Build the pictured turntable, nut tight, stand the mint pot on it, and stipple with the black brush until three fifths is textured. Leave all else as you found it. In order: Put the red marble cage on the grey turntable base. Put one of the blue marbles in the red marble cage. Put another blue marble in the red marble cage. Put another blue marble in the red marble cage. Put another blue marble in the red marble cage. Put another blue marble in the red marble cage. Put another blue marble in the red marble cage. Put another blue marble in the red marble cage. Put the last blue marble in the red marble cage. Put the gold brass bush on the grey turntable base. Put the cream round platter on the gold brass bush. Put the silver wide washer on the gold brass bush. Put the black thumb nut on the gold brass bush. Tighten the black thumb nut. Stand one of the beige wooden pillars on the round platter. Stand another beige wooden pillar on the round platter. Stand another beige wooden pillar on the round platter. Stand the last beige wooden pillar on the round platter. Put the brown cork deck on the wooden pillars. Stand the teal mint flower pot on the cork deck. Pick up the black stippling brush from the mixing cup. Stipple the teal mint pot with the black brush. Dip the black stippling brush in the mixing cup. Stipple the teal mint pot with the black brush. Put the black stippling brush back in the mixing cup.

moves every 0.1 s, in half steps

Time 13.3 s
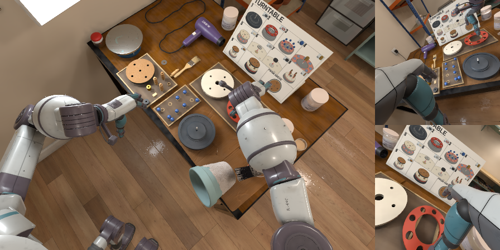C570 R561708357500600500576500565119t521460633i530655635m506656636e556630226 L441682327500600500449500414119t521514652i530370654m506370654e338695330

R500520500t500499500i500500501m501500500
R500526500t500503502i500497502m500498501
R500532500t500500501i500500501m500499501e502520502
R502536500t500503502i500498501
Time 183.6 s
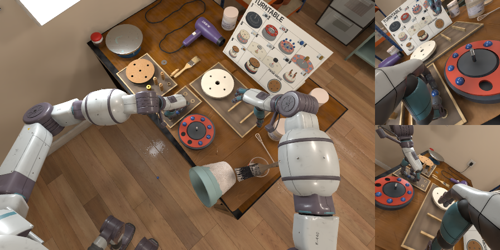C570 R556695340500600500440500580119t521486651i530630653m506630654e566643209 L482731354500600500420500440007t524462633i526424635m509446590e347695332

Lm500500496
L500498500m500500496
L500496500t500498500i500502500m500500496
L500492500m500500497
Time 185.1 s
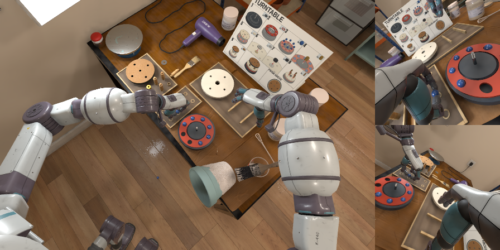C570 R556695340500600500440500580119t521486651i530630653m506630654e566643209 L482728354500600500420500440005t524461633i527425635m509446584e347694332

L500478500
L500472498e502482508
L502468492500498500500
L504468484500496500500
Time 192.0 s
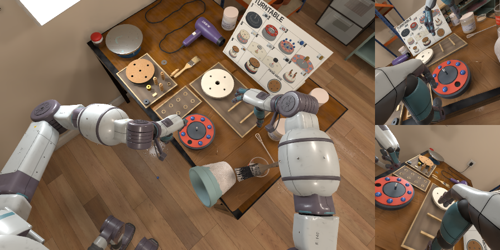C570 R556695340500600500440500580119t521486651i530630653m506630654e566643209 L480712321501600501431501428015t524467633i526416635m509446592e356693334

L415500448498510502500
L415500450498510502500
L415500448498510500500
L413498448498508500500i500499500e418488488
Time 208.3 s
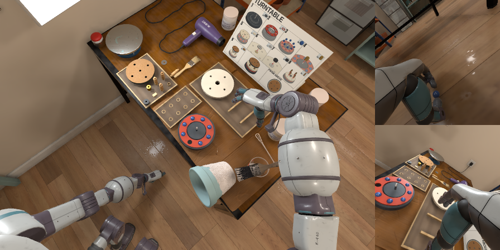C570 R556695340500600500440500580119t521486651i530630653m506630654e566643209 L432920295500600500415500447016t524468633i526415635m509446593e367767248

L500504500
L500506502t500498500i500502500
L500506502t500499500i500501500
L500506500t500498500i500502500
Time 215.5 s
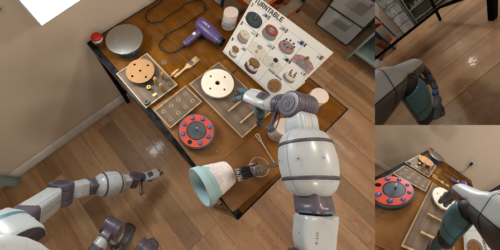C570 R556695340500600500440500580119t521486651i530630653m506630654e566643209 L431900295500600500415500447005t525462633i527425635m509446583e337759263

L490416496
L490410496e433452558
L492406498
L492404498
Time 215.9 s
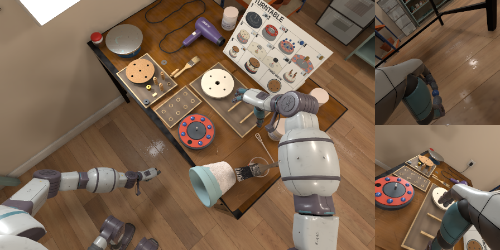C570 R556695340500600500440500580119t521486651i530630653m506630654e566643209 L429882295500600500415500447006t525462633i527426635m509446583e323750274

L494404498
L496404498e451452543
L494404500
L492404500
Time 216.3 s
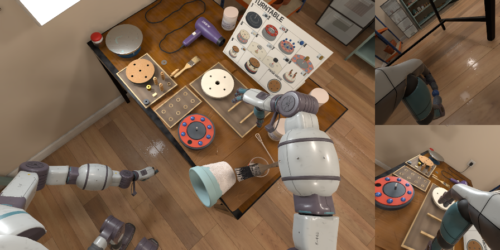C570 R556695340500600500440500580119t521486651i530630653m506630654e566643209 L427863294500600500415500447006t525462633i527426635m509446583e312741281

L494404504e461450537
L496406504
L498408506
L498408506
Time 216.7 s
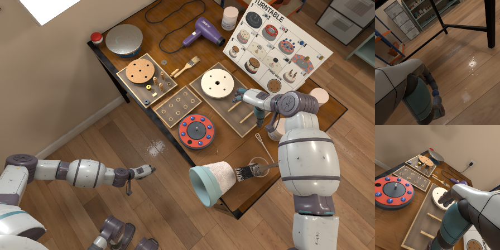C570 R556695340500600500440500580119t521486651i530630653m506630654e566643209 L426844294500600500415500447006t525462633i527426635m509446583e304731288

L496406508e473450533
L496404512
L498404514
L502406514
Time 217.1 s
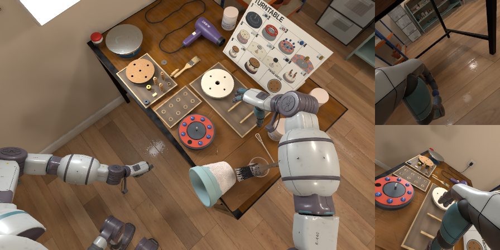C570 R556695340500600500440500580119t521486651i530630653m506630654e566643209 L425825296500600500415500447006t525462633i527426635m509446583e298721293

L502406516e485452532
L502404518
L502404520
L500406520
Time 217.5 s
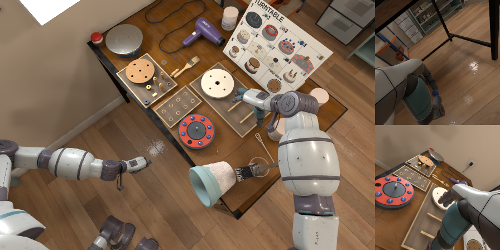C570 R556695340500600500440500580119t521486651i530630653m506630654e566643209 L426805299500600500415500447006t525462633i527426635m509446583e295712299

L500406518t499497499e489452526
L500406516
L502406518
L502408518
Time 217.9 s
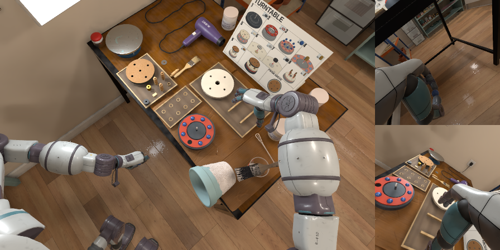C570 R556695340500600500440500580119t521486651i530630653m506630654e566643209 L426786303500600500415500447005t524462633i527426635m509446583e292703303

L502406518
L502406516e495454522
L502406516
L504406516
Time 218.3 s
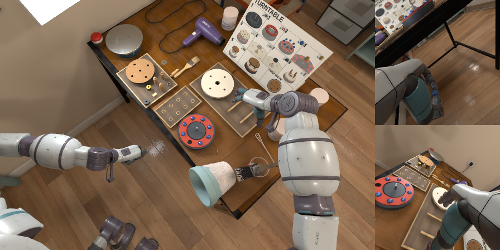C570 R556695340500600500440500580119t521486651i530630653m506630654e566644209 L426767306500600500415501447005t524462633i527426635m509446583e290694307

L506406516
L510406518e506462520
L512406518
L514404520t500498499i500502499
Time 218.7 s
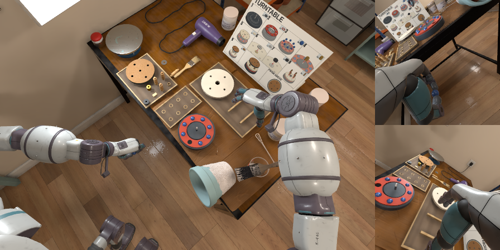C570 R556695340500600500440500580119t521486651i530630653m506630654e566643209 L428748309500600500415500447005t524462633i527426635m509446583e291686311

L514406516m500500501
L516406516
L522406513e529474531
L528408513
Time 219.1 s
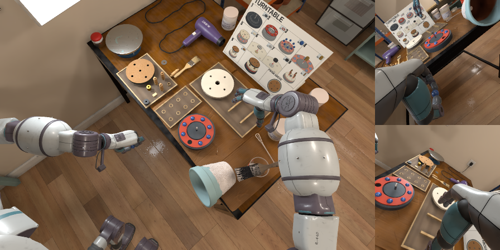C570 R556695340500600500440500580119t521486651i530630653m506630654e566643209 L431732312500600500415500447005t524462633i527426635m509446584e294681315

L540414513
L552426513500502502500
L570444510500504502500
L584462508500504500500e599510548
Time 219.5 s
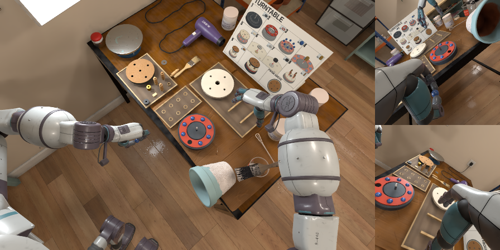C570 R556695340501600500440500580119t521486651i530630653m506630654e566643209 L439715315500600500414500448005t524462633i527426635m509446584e307681324

L592480508500504500500
L596492506
L596502504500504500500
L594502502
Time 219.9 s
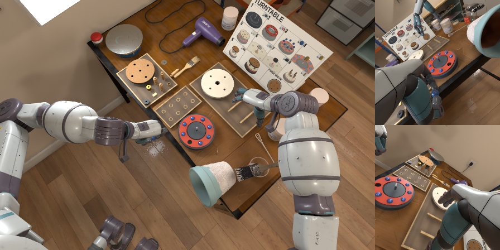C570 R556695340500600500440500580119t521486651i530630653m506630654e566643209 L460712316499600499413499451005t524462633i527426635m509446584e329685332

L594502500502504498500e597514520
L594502498502504498500
L592504498502504498500
L588506500500504500500
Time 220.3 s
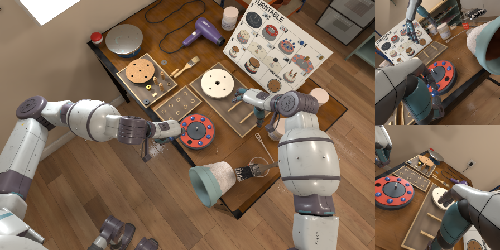C570 R556695340501600500440500580119t521486651i530630653m506630654e566643209 L479712316499600500412499453005t524462633i527426635m509446584e349687335

L578510500t501497499
L568512500502502498500m500500499e560506503
L548524501502502498500
L530532501i500503499
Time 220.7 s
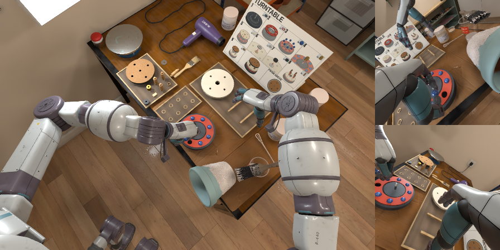C570 R556695340500600500440500580119t521486651i530630653m506630654e566643209 L493715316499600500411499455005t524462633i527426635m509446584e362689335

L514526504
Li500502500
Lm500500501
hold
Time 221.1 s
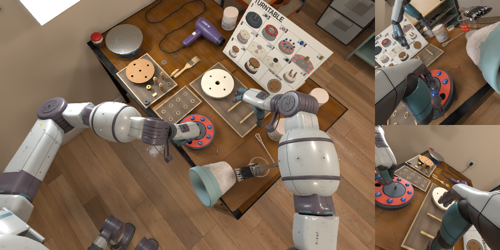C570 R556695340500600500440500580119t521486651i530630653m506630654e566643209 L495718316499600500411500455005t524461633i527426636m509446584e363691335

hold
L504512500
L508520500
L508520500
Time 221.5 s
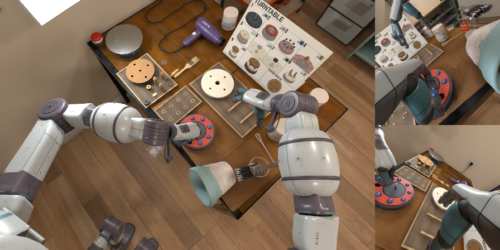C570 R556695340500600500440500580119t521486651i530630653m506630654e566643209 L496720316500600500411500455005t524461633i527426636m509446584e364692334

L504512500
L502506500
hold
hold
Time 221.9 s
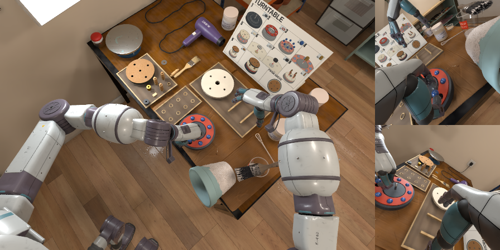C570 R556695340500600500440500580119t521486651i530630653m506630654e566643209 L497722316500600500411500455005t524461633i527426636m509446584e364693334

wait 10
Lt500498500i501503498m500500501
hold
hold
hold
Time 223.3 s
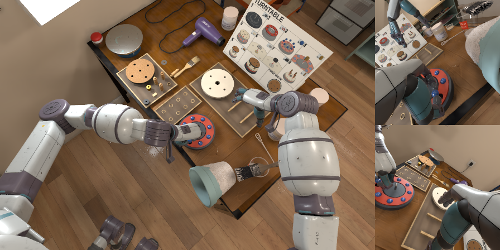C570 R556695340500600500440500580119t521486651i530630653m506630654e566643209 L497722316500600500411500455005t524462634i527426635m509446585e364693334

hold
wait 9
L500502500
L500504500
L498508500
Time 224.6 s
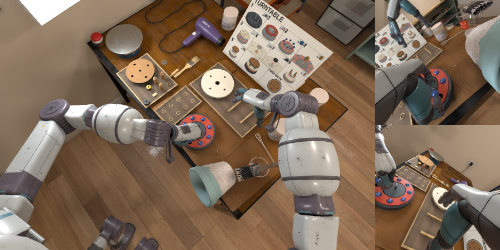C570 R556695340500600500440500580119t521486651i530630653m506630654e566643209 L497722316500600500411500455005t524462634i527426635m509446585e364693334

L498508500
L500508498
L500508498
hold
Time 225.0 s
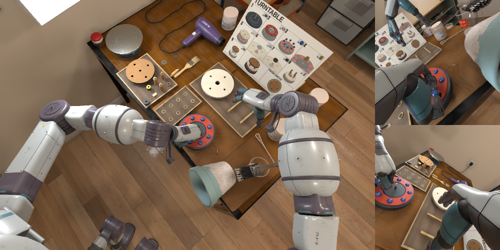C570 R556695340500600500440500580119t521486651i530630653m506630654e566643209 L496724316500600500411500455005t524462634i527426635m509446585e364694333

L500504500
L500502500
hold
hold
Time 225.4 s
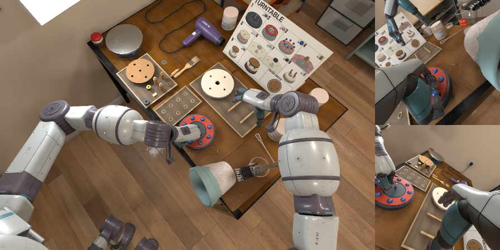C570 R556695340500600500440500580119t521486651i530630653m506630654e566643209 L496724316500600500411500455005t524462634i527426635m509446585e364694333

hold
Lt500498499i500501500
Lt500499500i500501500
Lt500501500i500499500
hold
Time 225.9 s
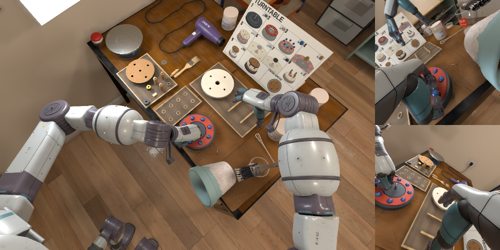C570 R556695340500600500440500580119t521486651i530630653m506630654e566643209 L496724316500600500411500455006t524462634i527426635m509446585e364694333

Lt500502500i500499500
Li500498500
Lt500505500i499495500
Li499493500m500500503
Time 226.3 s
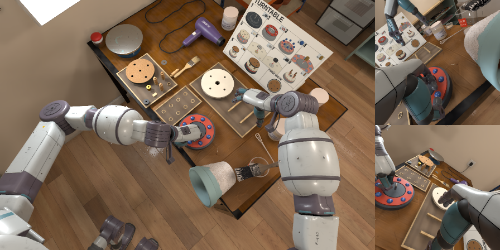C570 R556695340500600500440500580119t521486651i530630653m506630654e566643209 L496724316500600500411500455011t524466634i527422635m509446585e364694333

Lt500502500i499495500m500500505
Lm500500506
hold
Lm500500503
hold
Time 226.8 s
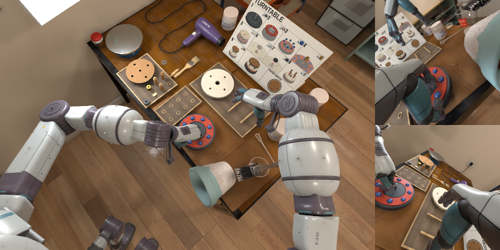C570 R556695340500600500440500580119t521486651i530630653m506630654e566643209 L496724316500600500411500455014t524467634i526418635m509446592e364694333

hold
L500488500i499499500
L502474500t500501500i499498500
L502456500t500502500i499497500e506474510
L498446504500502500500t500501500i500499500
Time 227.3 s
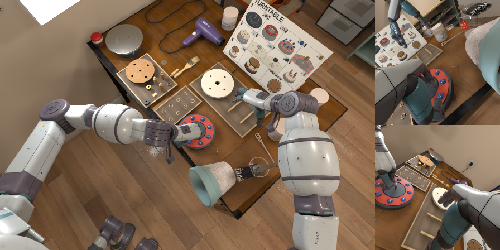C570 R556695340500600500440500580119t521486651i530630653m506630654e566643209 L496721316500600500411500455015t524467634i525417635m509446593e364692334

L488438518500508500500t500504500i499496500
L475442533500514500500t500501500i500499500
L461454555500522500500t500505500i499496500
L452472569498528500500t500501500i500499500
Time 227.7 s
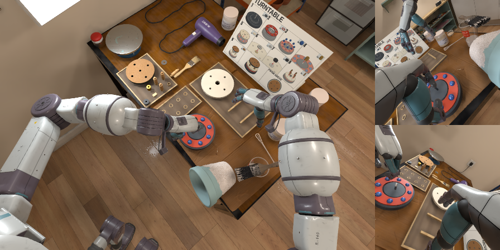C570 R556695340500600500440500580119t521486651i530630653m506630654e566643209 L493709320500600501408500461019t524470634i525414636m509446593e359685336

L448482577498532500500t500504500i499496500e428474504
L450486577498532500500t500501500i500499500
L450484575500532500500t500504500i499496500
L448484575500532500500t500501500i500499500
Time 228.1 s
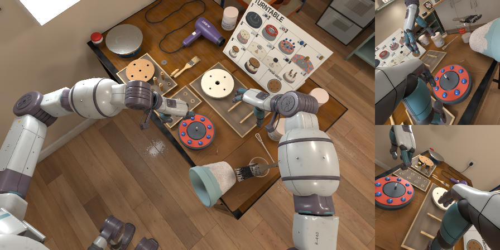C570 R556695340500600500440500580119t521486651i530630653m506630654e566643209 L482705337500600500401500485024t524473634i525410636m509446593e347681337

L446486573500532500500t500504501i499496501
L448486573498532500500t500501499i500499499
L448488573498532500500t500504503i499496503
L448488573498532500500t500502501i500499501e482486498
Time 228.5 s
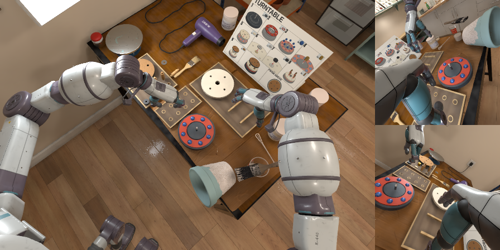C570 R556695340501600500440500580119t521486651i530630653m506630654e566643209 L473702350500600500400500505028t524475634i524408636m509446593e339679336

L448492571500532502500t497505507i499496506
L452492571500532502500t499502504i500499502
L454500565500532502500t497504507i498496507
L456504565500530500500t500502504i500499501
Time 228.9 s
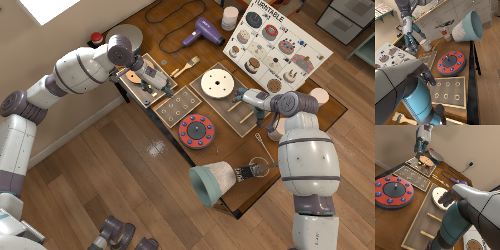C570 R556695340501600500440500580119t521486651i530630653m506630654e566643209 L461701366500600500405500530034t522480640i523404641m509446593e338677336

L458508563500530500500t499504506i498496506
L457510561500532502500t500502504i500500501e520488508
L459510555500530502500t500503504i499496506
L463508549502524502500t501501502i500500501
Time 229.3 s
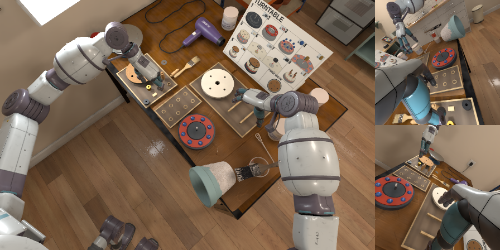C570 R556695340501600500440500580119t521486651i530630653m506630654e566643209 L453702378501600499413501550040t521484646i522401646m509446593e341676337

L471508539502520502500t500502504i499496507
L479506531502516502500t500500502i499500502
L487504522500510502500t500502504i500496506
L492502514500506502500t500505503i500494503
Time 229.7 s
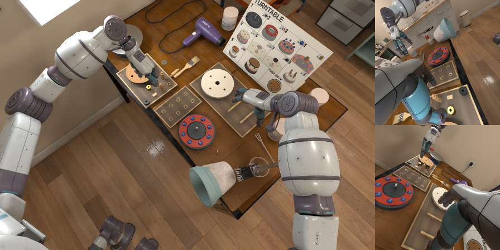C570 R556695340501600500440500580119t521486651i530630653m506630654e566643209 L448704385501600500420501559043t522485650i521398652m509446593e344675338

L496500506t500509503i500491503
L500500502t501512502i500490501
Lt500513501i500490500
Lt500513500i501489500
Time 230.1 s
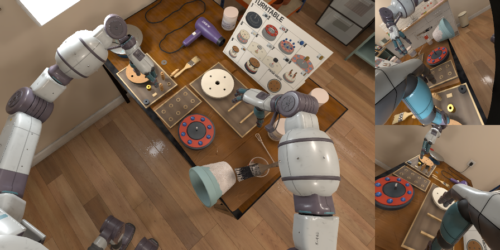C570 R556695340500600500440500580119t521486651i530630653m506630654e566643209 L447704386500600500420500560059t522496653i521387655m509446593e345675338

Lt499510500i500491500
Li501497501m500500501
Lt500504500i503497500m499499511
Lt500503499i507496499m498485539
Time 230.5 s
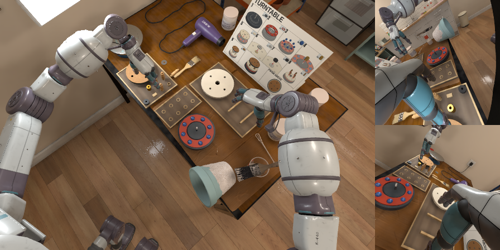C570 R556695340500600500440500580119t521486651i530630653m506630654e566643209 L447704386500600500420500560076t521509653i522377655m508446595e345675338

Lt500505499i508493499m499459556
Lt500504499i508494499m501434548
Li506495498m502440524
Lm502461505
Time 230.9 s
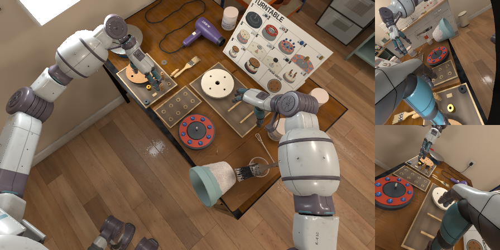C570 R556695340500600500440500580119t521486651i530630653m506630654e566643209 L447704386500600500420500560113t521513652i532371654m508387655e345675338

Lm501483500
Li501496499
hold
hold
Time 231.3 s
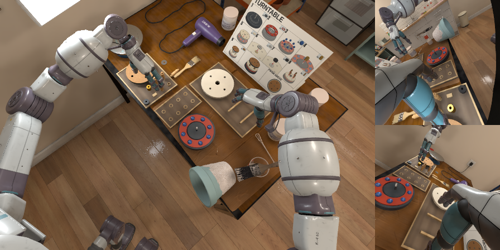C570 R556695340500600500440500580119t521486651i530630653m506630654e566643209 L447704386500600500420500560119t521514652i533373655m509370655e345675338

hold
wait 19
Lt500499500i500501500m500501499
L498500500500498500500t500496501i500502500
L498502502500496500500m500499500
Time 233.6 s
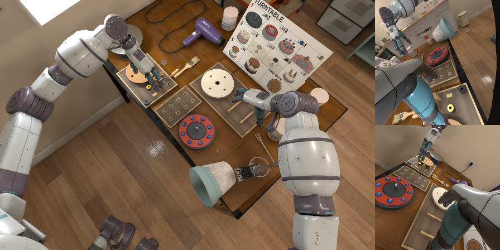C570 R556695340500600500440500580119t521486651i530630653m506630654e566643209 L447704386500600500420500560118t521512652i533375655m509371654e345675338

L498504502500494500500t500491502i501500500m500502501
L500504502500494500500t500496501i500496499
L498506500500492500500t500494501i500499499m500507500
L498506502500492500500t500496500i500502499m500509500
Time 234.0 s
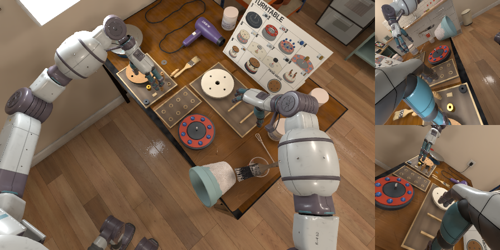C570 R556695340500600500440500580119t521486651i530630653m506630654e566643209 L447705386500600500417500556111t521506654i533376655m509373655e344675338

L496508502500490500500t500495499i500508499m500511499
L496506502500490500500t500494499i500509499m500511500
L496506502500490500500t500492500i500509500m500511500
L498504502500492500500t500494500i500509500m500510500
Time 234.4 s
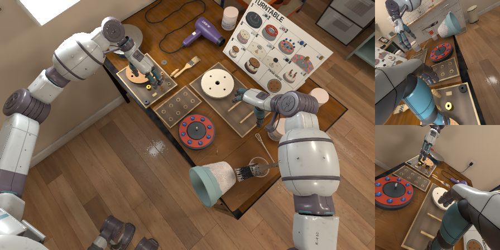C570 R556695340500600500440500580119t521486651i530630653m506630654e566643209 L446706386500600500414500551091t521498653i533387655m509387655e341676337

L498506502500492500500t500493500i500505500m500505500
L498506502500492500500t500492500i500506500m500505500
L496506500500490500500t500490500i500507500m500506500
L496506500500490500500t500489500i500510500m500509500
